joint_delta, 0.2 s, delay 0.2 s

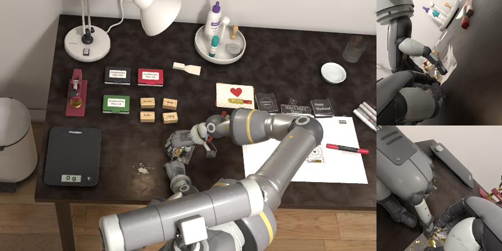R joints 99 88 -111 105 -61 22 125, 524 -383 774, 6 4 -100, 74 67 7, 22, tips 13 22 105, 18 56 105, 3 57 105, -11 57 103, -23 59 92. L joints 62 -18 -92 74 -17 -67 56, 493 -328 753, 44 -4 -90, -65 67 -35, 0, tips 27 -65 80, 23 -91 103, 5 -33 54, -8 -32 50, -18 -32 46. Torso joints 167. Camera -20 426 2360, 31 -48 -82, -72 -68 12

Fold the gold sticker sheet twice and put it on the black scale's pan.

R509490498502412521589499t498499499i500498499m500499500l500500500 L498521520526536543498500t500500500i501504501m499500500r500500500l500501501
